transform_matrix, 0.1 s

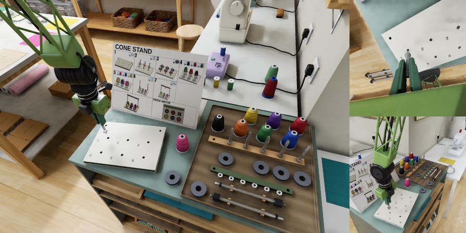R 784 171 106, 0 0 -100, 0 -100 0, 8. Camera 409 -300 683, 62 28 -73, 35 -93 -6
matrix: 1.000 0.000 -0.005 0.784 0.000 -1.000 -0.002 0.171 -0.005 0.002 -1.000 0.106; gripper: 0.008

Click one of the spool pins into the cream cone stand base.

matrix: 1.000 0.000 -0.002 0.783 0.000 -1.000 -0.001 0.171 -0.002 0.001 -1.000 0.096; gripper: 0.000
